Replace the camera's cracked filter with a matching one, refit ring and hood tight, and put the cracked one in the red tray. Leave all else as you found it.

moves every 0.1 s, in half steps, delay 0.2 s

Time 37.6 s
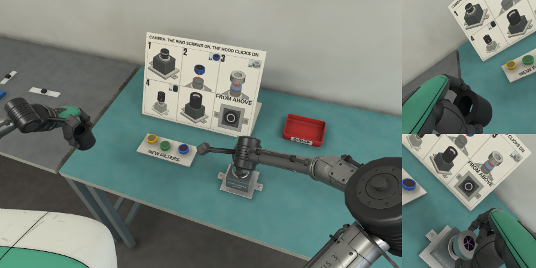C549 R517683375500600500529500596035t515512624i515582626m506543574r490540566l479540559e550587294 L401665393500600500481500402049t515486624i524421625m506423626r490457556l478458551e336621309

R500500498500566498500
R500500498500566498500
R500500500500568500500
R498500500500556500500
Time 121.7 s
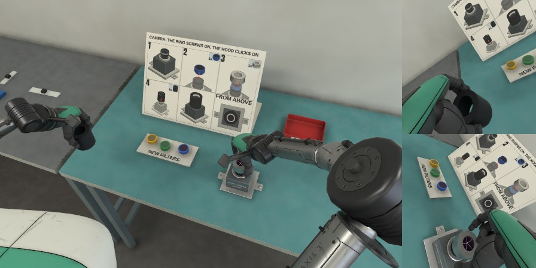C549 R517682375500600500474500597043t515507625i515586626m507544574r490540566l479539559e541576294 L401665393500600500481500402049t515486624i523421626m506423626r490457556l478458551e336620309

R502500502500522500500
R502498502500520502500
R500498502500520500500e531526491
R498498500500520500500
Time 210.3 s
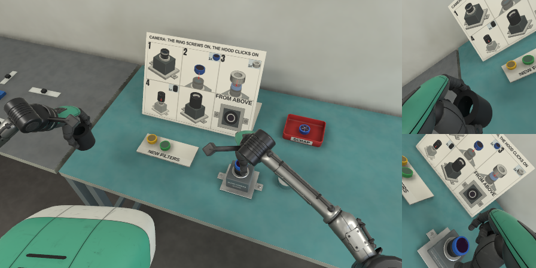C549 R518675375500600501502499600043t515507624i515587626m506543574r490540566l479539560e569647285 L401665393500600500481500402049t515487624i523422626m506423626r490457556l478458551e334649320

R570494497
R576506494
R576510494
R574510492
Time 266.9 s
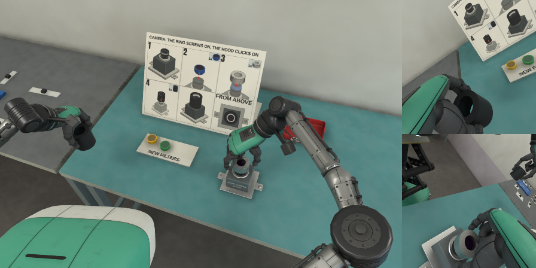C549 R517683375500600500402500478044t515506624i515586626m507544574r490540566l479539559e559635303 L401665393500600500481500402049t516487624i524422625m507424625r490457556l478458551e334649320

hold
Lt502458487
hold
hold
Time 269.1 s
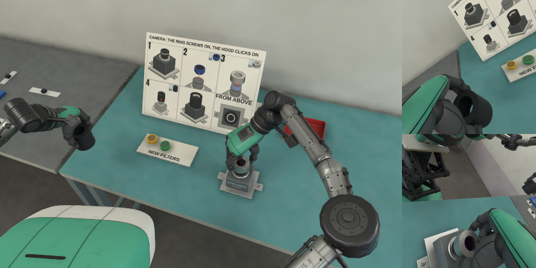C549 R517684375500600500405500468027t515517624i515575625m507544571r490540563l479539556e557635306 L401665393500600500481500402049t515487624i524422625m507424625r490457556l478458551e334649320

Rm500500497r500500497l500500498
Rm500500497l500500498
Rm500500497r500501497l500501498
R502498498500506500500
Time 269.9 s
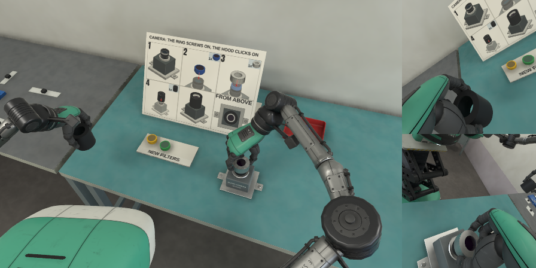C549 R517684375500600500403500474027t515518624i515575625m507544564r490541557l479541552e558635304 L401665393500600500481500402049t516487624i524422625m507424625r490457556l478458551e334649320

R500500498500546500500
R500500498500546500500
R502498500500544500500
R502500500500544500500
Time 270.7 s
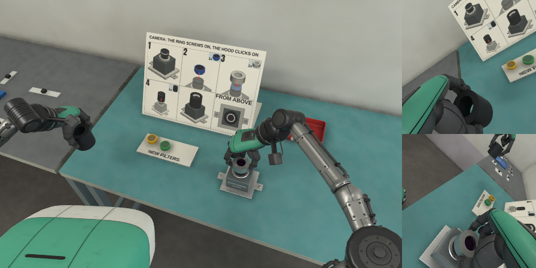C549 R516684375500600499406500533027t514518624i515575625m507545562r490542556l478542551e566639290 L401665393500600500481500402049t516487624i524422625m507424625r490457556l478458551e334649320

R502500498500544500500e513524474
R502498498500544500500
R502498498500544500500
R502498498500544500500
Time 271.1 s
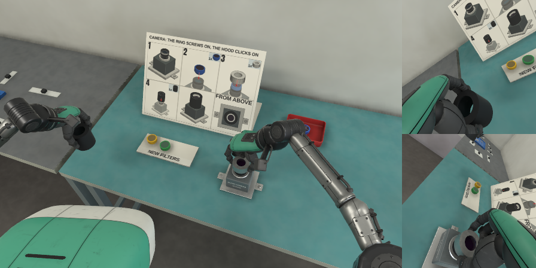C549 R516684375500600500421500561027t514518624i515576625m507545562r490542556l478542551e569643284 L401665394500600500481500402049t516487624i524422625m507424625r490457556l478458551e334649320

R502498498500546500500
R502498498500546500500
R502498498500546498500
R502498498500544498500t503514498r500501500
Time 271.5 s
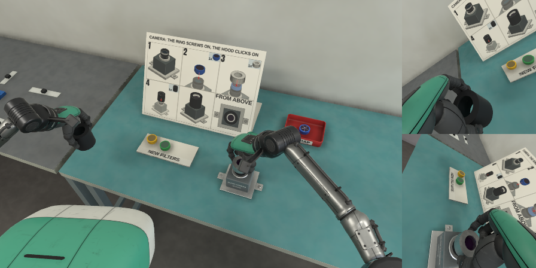C549 R516684375499600500443500582027t514518624i515576625m507545562r490542556l478542551e570646281 L401665394500600500481500402049t516487624i524422625m507424625r490457556l478458551e334649320

R504498498500544498500
R504498498500544500500
R502498498500546498500
R502500498500546498500
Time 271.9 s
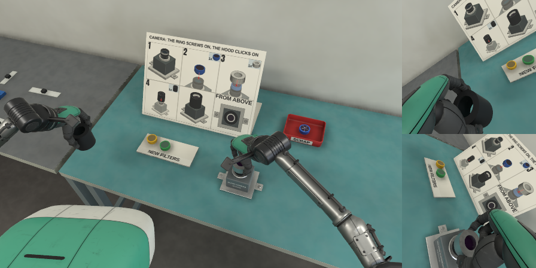C549 R517684375499600500470500596027t516519624i515576625m507545562r490543556l478542551e570645280 L401665394500600500481500402049t516487624i524422625m507424625r490457556l478458551e334649320

R502500498500546498500
R502500498500544500500
R502498498498544498500
R502498498498544498500
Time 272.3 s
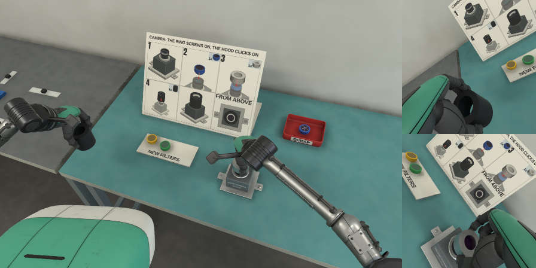C549 R517684375499600501502499600027t516518624i515576625m507545562r490543556l478542551e568640282 L401665393500600500481500402049t516487624i524422625m507424625r490457556l478458551e334649320

R500498498500546498500
R502498496500546500500
R502500496500546500500e477464527
R500500498500544500500
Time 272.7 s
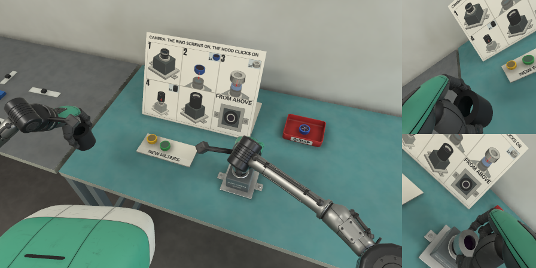C549 R517684375500600500532500595027t516518624i516576625m507545562r490543556l478542551e564631286 L401665394500600500481500402049t516487624i524422625m507424625r490457556l478458551e334649320

R500500498500544498500
R500500496498544500500
R502500496498546500500
R502498496500546500500
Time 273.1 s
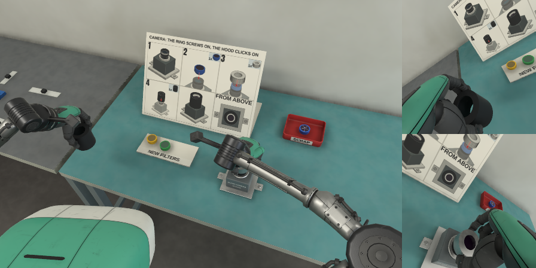C549 R517684375500600501559500581027t517518624i516576625m507545562r490543556l478542551e559624291 L401665393500600500481500402049t516487624i524422625m507424625r490457556l478458551e334649320

R500498496500546498500t499514498i501482497
R500500498498544500500
R500500498498544500500
R500500496500544500500
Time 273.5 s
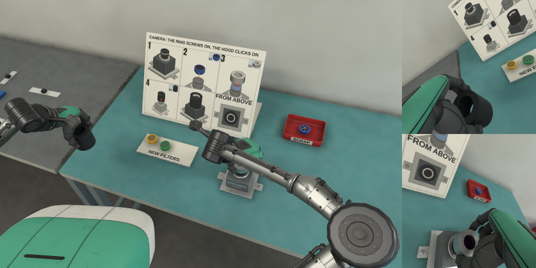C549 R517684375500600501581500558027t517518624i515576625m507545562r490543556l478542551e552618298 L401665394500600500481500402049t516487624i524422625m507424625r490457556l478458551e334649320

R500500496500544500500
R500498496498544500500
R500498496498546500500
R500498496498546500500e479508532 Lt503458487i497522495
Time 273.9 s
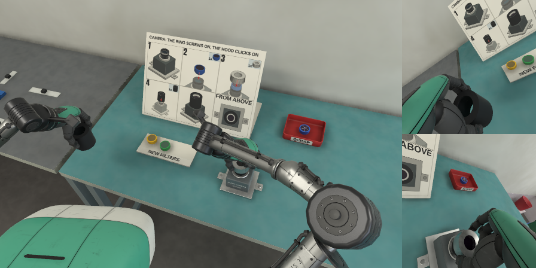C549 R517684375500600501595500531027t516518625i515575626m507545562r490543556l478542551e545615303 L401665394500600500481500402049t516487624i524422625m507424625r490457556l478458551e334649320

R498498496500544500500e489518533
R500500496498538500500t499515497
R500500498498530500500
R500500498500518500500
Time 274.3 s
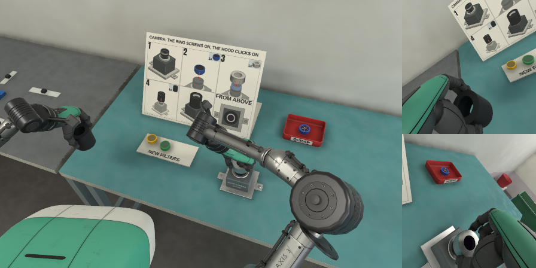C549 R517684375500600501600500500027t516518625i515575626m507545562r490543556l478542551e542616309 L401665394500600500481500402049t516487624i524422625m507424625r490457556l478458551e334649320

hold
hold
R500500496498500502500t500514497i502485497
Rt500507499i501493499
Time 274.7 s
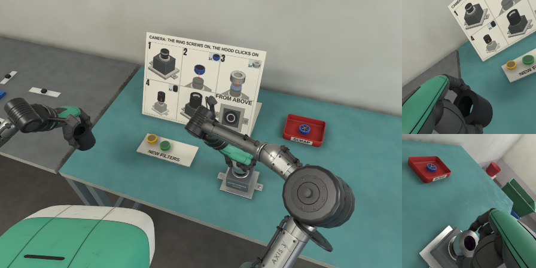C549 R517684375501600501599499489028t515517624i515575626m507545562r490543556l478542551e540616311 L401665394500600500481500402049t516487624i524422625m507424625r490457556l478458551e334649320

Rt500499500i499500500
Ri500501500
Rt500498500i500502500
Rt499498500i500502500
R500498500t500496500i500504500
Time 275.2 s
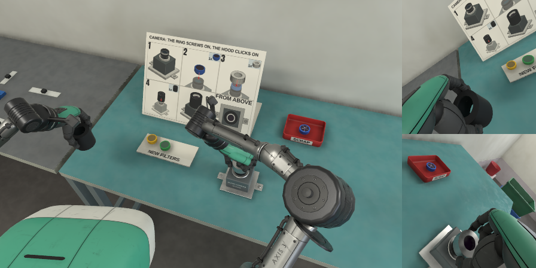C549 R517684375500600500599500489031t516515624i515577626m507545562r490543556l478542551e540616311 L401665393500600500481500402049t516487624i524422625m507424625r490457556l478458551e334649320

Rt500492500i500509500m500499505r500498503l500498504
Rt500493500m500498507r500497504l500499503
Rm500499508r500498506l501498506
Rm500500506l500499503
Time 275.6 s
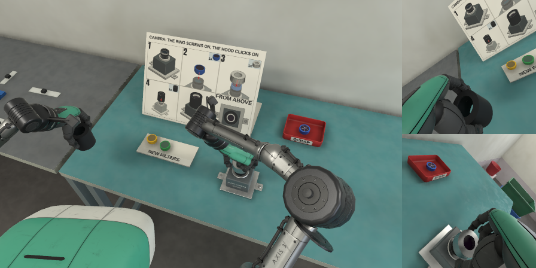C549 R517684375500600500599500489041t516509624i515585626m507544567r490541559l478541553e540616311 L401665393500600500481500402049t516487624i524422625m507424625r490457556l478458551e334649320

R500500500500488500500m500500505r500500502l500500503
R500500500500472500500r500500502l500500502
R500498498500448500500r500500502
R500498498500430500500r500500502
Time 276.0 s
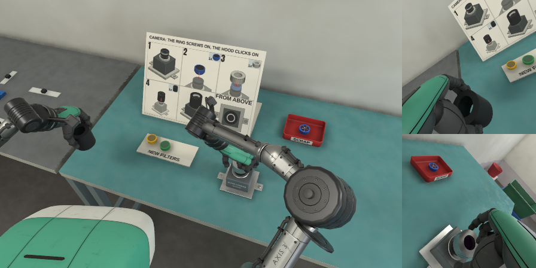C549 R517684375500600500600500498043t515507624i515586626m507543574r490540563l478540557e542616310 L401665393500600500481500402049t516487624i524422625m507424625r490457556l478458551e334649320

R500498498500418500500r500500502l500500501
R500500498502414500500r500500502e563534445
R500498500502414500500
R502498500500414500500l501499501
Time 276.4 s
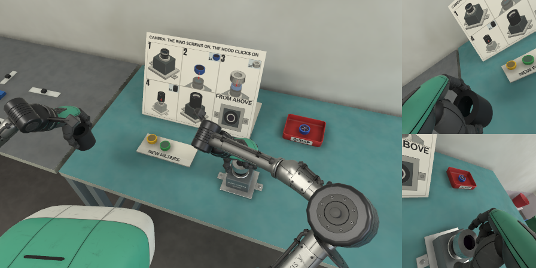C549 R517684375500600500587500549043t515507624i515586626m507543574r490540565l478540559e552620300 L401665393500600500481500402049t516487624i524422625m507424625r490457556l478458551e334649320

R502498498500416500500
R500500498500416502500
R500498498500414502500
R500498500500414500500
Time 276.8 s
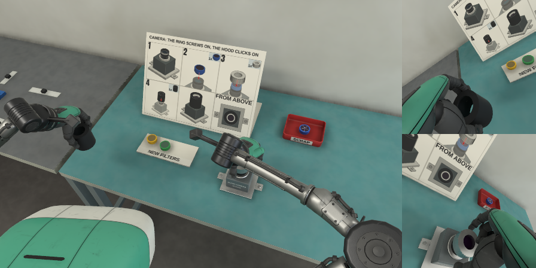C549 R517683375500600500545500589043t515507624i515586626m507543574r490540566l479539560e563631289 L401665393500600500481500402049t516487624i524422625m507424625r490457556l478458551e334649320

R500498498502414500500
R500498498500414500500
R500500498500414500500
R500500500500414500500
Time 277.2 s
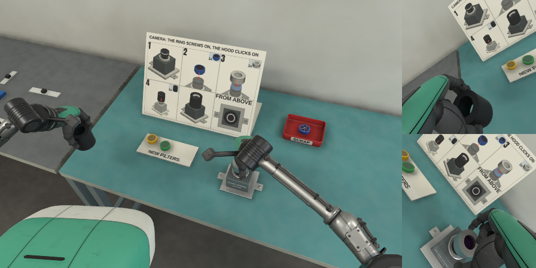C549 R517683374500600500487500599043t515507624i515586626m507543574r490540566l479539560e569644281 L401665393500600500481500402049t516487624i524422625m507424625r490457556l478458551e334649320

R502500500500414502500
R502500500500414502500e496496521
R502500500500414500500
R500500500500414500500
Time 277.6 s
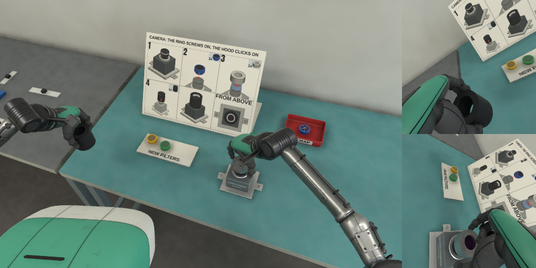C549 R517683374500600500434500575043t515507624i515586626m507543574r490540566l479539560e569645282 L401665393500600500481500402049t516487624i524422625m507424625r490457556l478458551e334648320

R500498500500414500500 Lt502458487m499519494
R500498500500414500500
R500498500500412500500
R500498500500414500500
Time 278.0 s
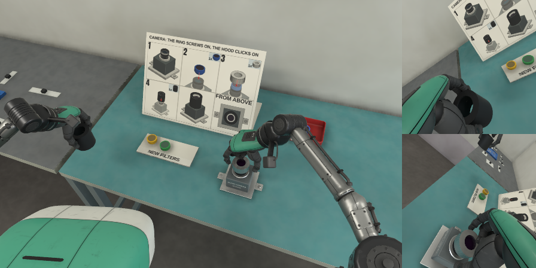C549 R517683374500600500403501525043t515507624i515586626m507543574r490540566l479539560e565639292 L401665393500600500481500402049t515487624i524422625m506424625r490457556l478458551e334648320

R500500500500426500500
R500498500500442500500
R500498500500464500500
hold
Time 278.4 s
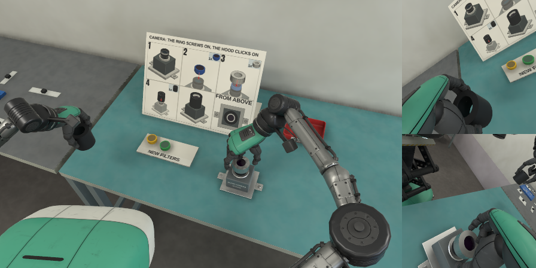C549 R517683375500600500403500474043t515507624i515586626m507543574r490540566l479539560e559636304 L401665393500600500481500402049t514487624i524422625m506424625r490457556l478458551e334648320

hold
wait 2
Rt500504500i500497500
Ri500496500
Rt500504500
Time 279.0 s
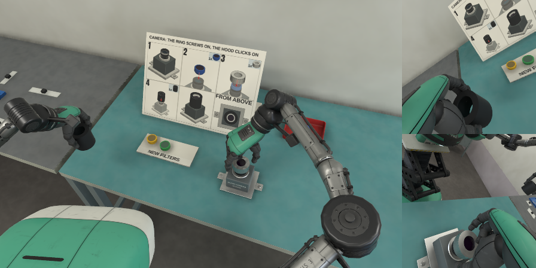C549 R517683375500600500405500468041t515508624i515585626m507543574r490540566l479539560e557636306 L401665393500600500481500402049t514487624i524422625m506424625r490457556l478458551e334648320

Rt500504500i500496500
Rt500504500i500496500
Ri500496500
Rt500504500i500495500
Rt500504500i500495500
Rt500504500i500494500
Rt500504500i500500499
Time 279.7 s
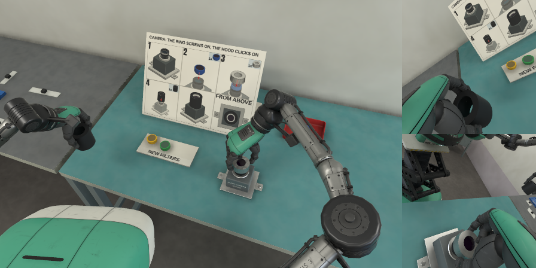C549 R517683375500600500405500468029t515516624i515577626m507543574r490540566l479539560e557636306 L401665393500600500481500402049t514487624i524422625m506424625r490457556l478458551e334648320

Rt500501500i500497499
Rt500507499i501491498m500500499r500500498l500500499
Rt500513498i501484498m500500497r500500497l500500497
Rt501515497i502482497l501500497
Rt501515497m500500497r500500497
Rm500500497r500500497l501501497
R502500500500506500500m500500497
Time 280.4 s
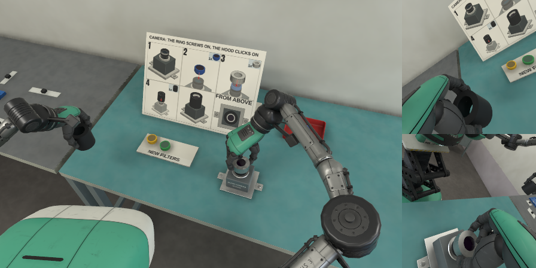C549 R517683375500600500405500468026t515518624i515575625m507543571r490540563l479539557e557636306 L401665393500600500481500402049t514487624i524422625m506424625r490457556l478458551e334648320

R502500498500514500500m500500497r500500497l500500498
R502500498500526500500m500500497r500500497l500500498
R502500498500538500500
R500500498500544500500m500500497r500501498l500501498
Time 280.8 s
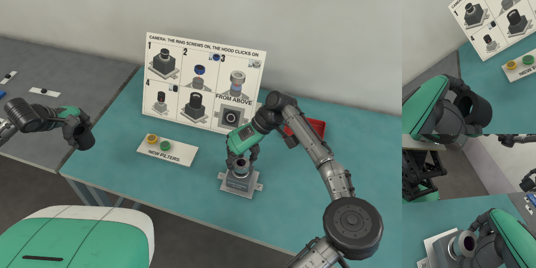C549 R517683374500600500403500477026t514518624i516575625m507543567r490540560l479539554e559636304 L401665393500600500481500402049t514487624i524422625m506424625r490457556l478458551e334648320

R500500500500546500500
R502500500500544500500
R502500500500544500500t503515498m500501498r499501499l500501499
R500500500500546500500
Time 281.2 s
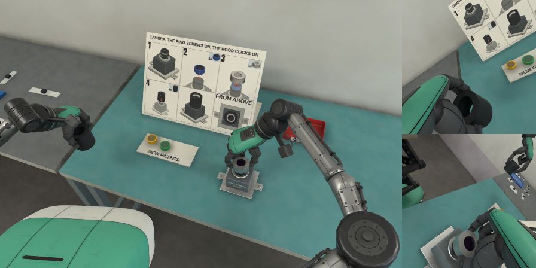C549 R517683374500600500400500507026t514518624i516575625m507543564r491541558l479540552e563638297 L401665393500600500481500402049t514487624i524422625m506424625r490457556l478458551e334648320

R500500500500546500500
R502500500500546500500m500501500r500501499
R502500498500544500500
R502500498502544500500
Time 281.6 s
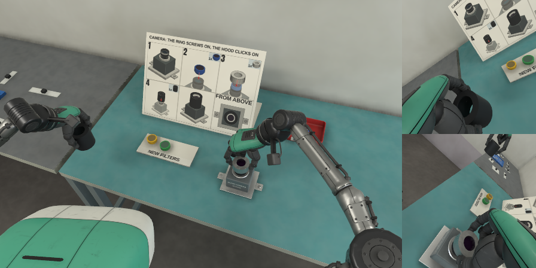C549 R517683375500600499407500537026t515518624i516575625m507544563r490542557l478541551e566640290 L401665393500600500481500402049t514487624i524422625m506424625r490457556l478458551e334648320

R502500500502544500500
R502500500500546500500 Lt504458487
R504498500500546500500
R502500498500544500500e508520481
